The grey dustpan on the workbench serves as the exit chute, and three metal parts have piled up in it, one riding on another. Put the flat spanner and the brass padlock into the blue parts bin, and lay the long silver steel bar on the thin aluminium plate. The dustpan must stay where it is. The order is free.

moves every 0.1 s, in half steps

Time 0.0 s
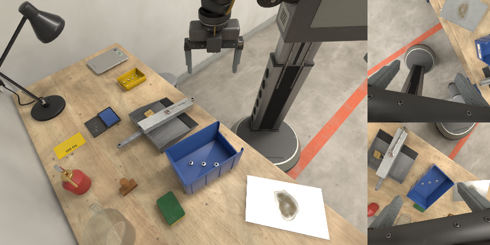C554 R512591358500600500600500493110e501513420 L616580344500600500400500507110e672498386

hold
R500494500 L500494500
R500482500e500482500 L500482500e500482500
R502464501e500464500 L502464501e500464500
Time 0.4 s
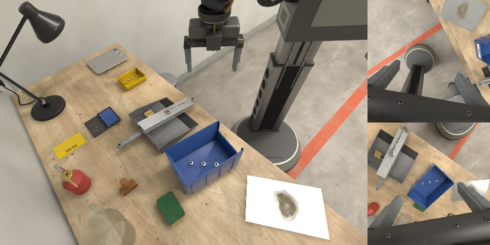C554 R512589358500600500600500493110e502512420 L615578344500600500400500507110e672497386

R502450501e500452500 L502450501e502452501
R502444501e503450503 L502444501e500452503
R502448501e503452500 L502448501e500454503
R500452500e502454501 L500452500e499454502
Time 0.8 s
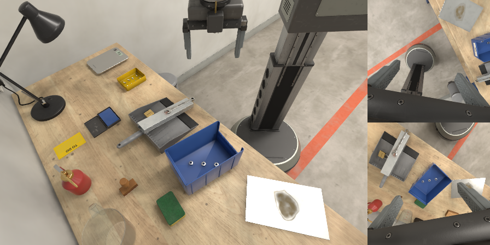C554 R512579359500600500600500493110e502503420 L616567345500600500400500507110e672488386

R500456500e500454500 L501456498e500454500
R498458499e498456499 L501460498e500454497
R500472500e494464498 L500472500e501462493
hold
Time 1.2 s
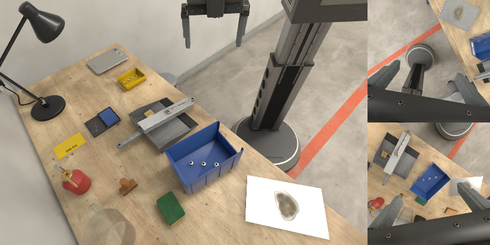C554 R512571358500600500600500493110e502494420 L615560344500600500400500507110e672479386

R502498501
hold
hold
hold
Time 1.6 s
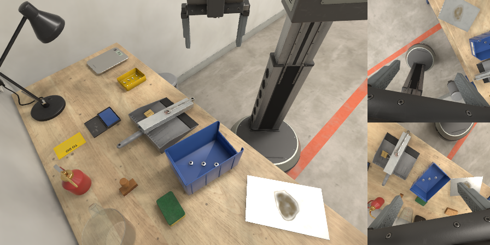C554 R512572358500600500600500493110e501493420 L615560344500600500400500507110e672478385

R497514510497488500460e494502513
R491536521494472501460e485508529
R481566536492450504460
R473590550488432506460
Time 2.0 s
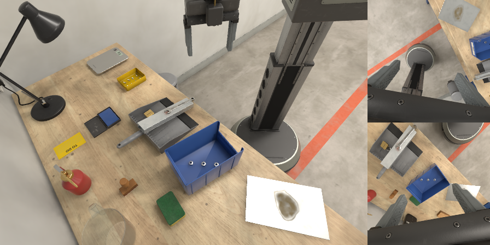C554 R510581363499600496599502517084e498496424 L616560344500600500400500507110e672478385

R469610557486420512460
R468620559486414514463
R468622562488410521500
R468618562491410524500e450602565
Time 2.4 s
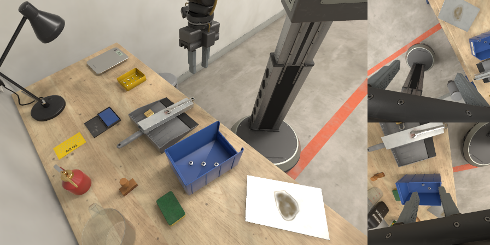C554 R503605375494599484571515569040e484515437 L615560344500600500400500507110e672478385

R470614560493414528500e464594561
R472612557496418530500e477570551
R474618558501416534500e486544533
R470620563503416538500
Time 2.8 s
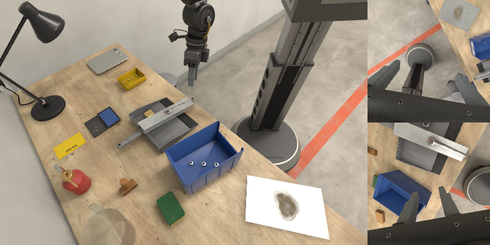C554 R497628386486596476517526595040e478530447 L615560345500600500400500507110e672478385

R470622566506418541500
R470620563510422542500
R468612562515426543500
R468602559516430541500
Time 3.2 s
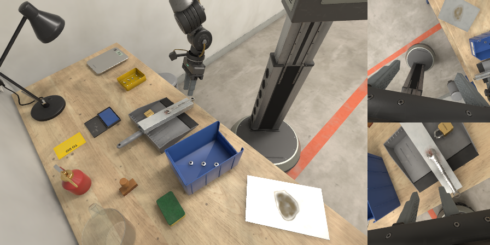C554 R491652398474592472459516590040e477539449 L615560344500600500400500507110e672478385

R471580551515442535500
R476554540513460526500 L503500500
R484528523509476515500
R492510509
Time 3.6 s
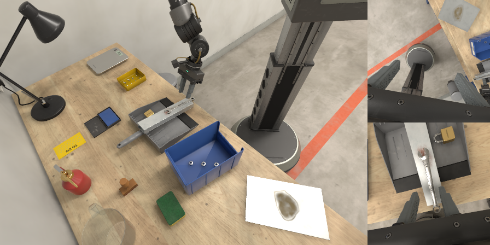C554 R487662405467590471436502577040e476546449 L615560344500600500400500507110e672478385

R499502502500498503500
R500500500
hold
R497504500500500500496
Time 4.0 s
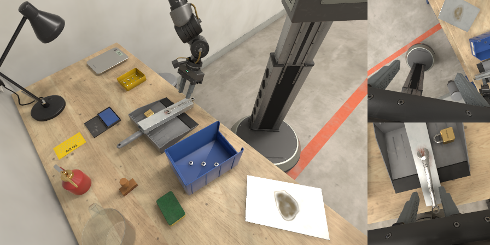C554 R487662405466590471436501577040e476547449 L616560344500600500400500507110e672478385

R489522494
R483542489500502500500
R476550486
R474548487498502499500
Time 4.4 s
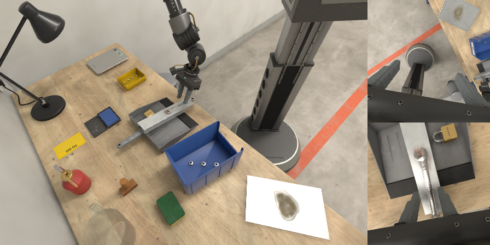C554 R484669403466590471437501578036e475553448 L616560344500600500400500507110e672478385

R479536491
R488524496500500500470
R497510497
hold
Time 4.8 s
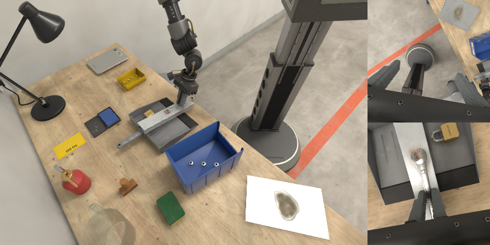C554 R481674402466590471437502578013e475557448 L616560345500600500400500507110e672478385

hold
R500496500
R506482505
R511460506
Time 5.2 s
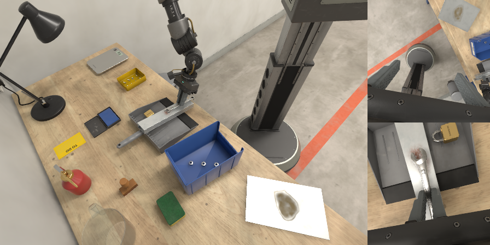C554 R482673402467590471437502578013e475556448 L615560344500600500400500507110e672478385

R511428499500502500500
R510402485501504498500
R508384465503506497500
R508386445504508495500
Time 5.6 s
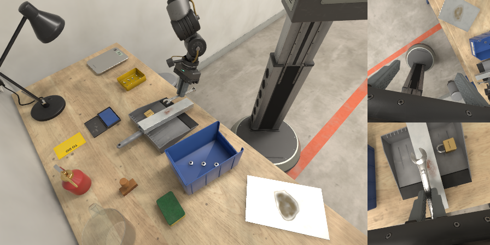C554 R484653398467590472439502579013e476543449 L616560345500600500400500507110e672478385

R513414426507512495500
R520446411507514495500
R516474426505512497500
R510488449
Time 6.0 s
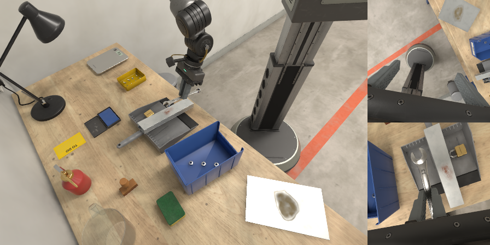C554 R487643385468592477445501583013e475554444 L616560344500600500400500507110e672478385

R505498471501504498500
R508500478501504498500
R510500478e503534474
R510500475500504500500e502518468
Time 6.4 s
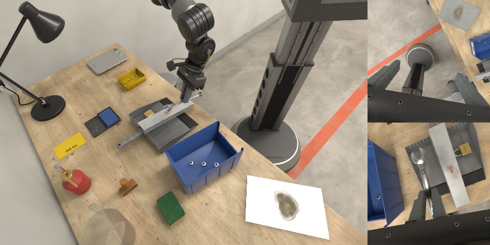C554 R489643379469593479447501585013e476563440 L616560345500600500400500507110e672478385

R506500474e501500467
R504500475501504498500e502496468
R506498477e501494470
R508498478501502498500 L500498503
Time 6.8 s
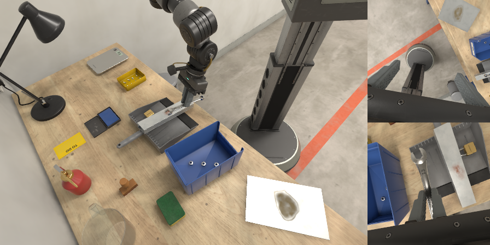C554 R490643374469593481449501586013e476563433 L615560344500600500400500507110e672478385

R508498478501502498500e502494468
R514500460503506497500e507492447
R521502429503510497500e515492414
R530506406504512495500e524492391
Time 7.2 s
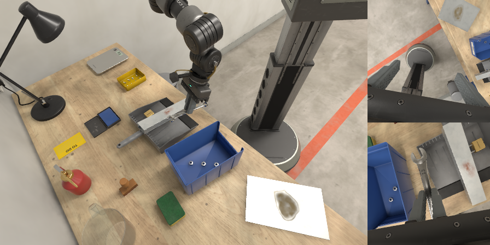C554 R493643364470594484453501588013e478562422 L615560345500600500400500507110e672478385

R534504391505514494500e534480378
R538500382503514493500e546466373
R541496382503514493500e555460375
R538496395502514494500e559460388
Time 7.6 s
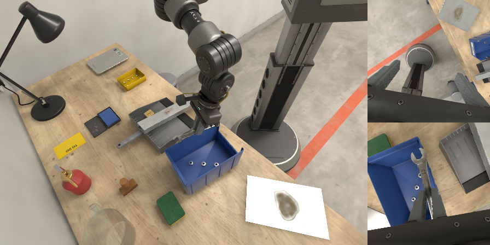C554 R501644341474596490462500593013e487557398 L615560344500600500400500507110e672479386

R530498419502510494500e551468418 Le499496494
R520498444501506496500
R509500473e519490474 Le501504498
hold
